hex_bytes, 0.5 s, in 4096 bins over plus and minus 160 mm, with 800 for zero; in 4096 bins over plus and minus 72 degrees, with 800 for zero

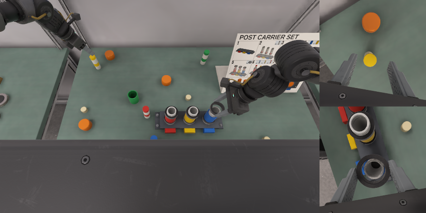R 241 550 245, -34 94 2, 8 0 100, 57. L -371 567 581, 24 94 23, 71 0 -70, 56. Base. Camera 713, 0 91 41, 100 0 0

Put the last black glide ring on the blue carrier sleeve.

8008008008008008009137EA7E683F8018098017CB800800800
